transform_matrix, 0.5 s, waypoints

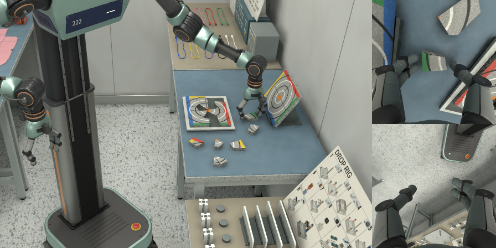R 236 -320 164, 0 2 -100, -19 98 2, 70, tips 0 -44 146, 12 43 147, -12 43 147. L 448 522 23, 0 2 -100, -39 -92 -2, 62, tips 0 40 145, 12 -39 146, -12 -39 146. Base. Camera 1314 -834 1111, -54 60 -59, 72 69 4
right matrix: -0.982 -0.189 0.000 0.236 -0.189 0.982 0.021 -0.320 -0.004 0.021 -1.000 0.164; gripper: 0.070; thumb: 0.000 -0.044 0.146; index: 0.012 0.043 0.147; middle: -0.012 0.043 0.147
left matrix: 0.919 -0.394 0.005 0.448 -0.394 -0.919 0.017 0.522 -0.002 -0.018 -1.000 0.023; gripper: 0.062; thumb: 0.000 0.040 0.145; index: 0.012 -0.039 0.146; middle: -0.012 -0.039 0.146
base: 0.000 0.000 0.000

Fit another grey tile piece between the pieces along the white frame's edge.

right matrix: -0.982 -0.190 -0.001 0.236 -0.189 0.982 0.021 -0.320 -0.003 0.021 -1.000 0.164; gripper: 0.071
left matrix: 0.919 -0.395 0.005 0.448 -0.395 -0.919 0.018 0.522 -0.002 -0.018 -1.000 0.022; gripper: 0.039; thumb: 0.000 0.028 0.145; index: 0.012 -0.026 0.146; middle: -0.012 -0.027 0.146
